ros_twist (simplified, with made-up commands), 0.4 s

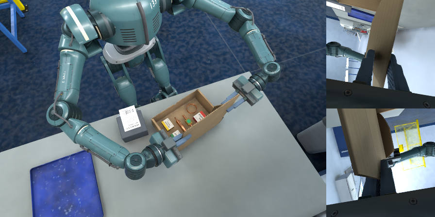R 571 -99 246, -1 94 -34, -100 -1 1, 3. L 559 110 219, 0 -94 -34, 100 0 0, 21. Base. Camera 679 -264 876, -35 23 -91, 56 83 -1

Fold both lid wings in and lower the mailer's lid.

right_twist: {linear: {x: 0.000, y: 0.000, z: 0.000}, angular: {x: 0.00, y: 0.00, z: 0.00}}
right_gripper: {position: 0.000}
left_twist: {linear: {x: 0.017, y: -0.015, z: 0.002}, angular: {x: 0.00, y: 0.00, z: 0.01}}
left_gripper: {position: 0.000}
cmd_vel: {linear: {x: 0.000, y: 0.000}, angular: {z: 0.000}}
